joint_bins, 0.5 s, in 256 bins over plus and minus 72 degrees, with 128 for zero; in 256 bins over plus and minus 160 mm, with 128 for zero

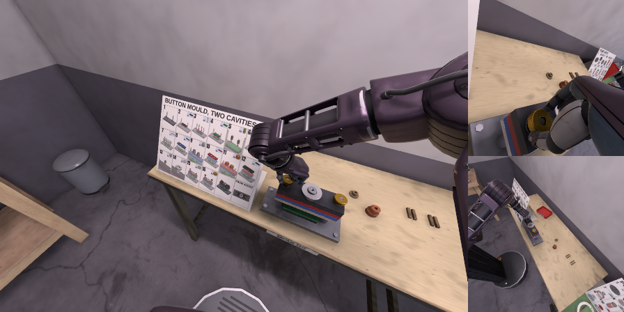R joints 119 -4 -127 102 -86 81 -32, 461 18 152, 1 0 -100, 61 -79 1, 15, tips 13 20 104, 13 59 106, 6 38 53, -8 36 48, -18 35 43. Torso joints 679. Base. Camera 124 33 561, 63 30 -72, 43 -90 0

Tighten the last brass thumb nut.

128 128 128 128 128 128 128 90 127 116 129 127 143 129 128 128 132 128 127 132 128 128 130 128 128 128 128
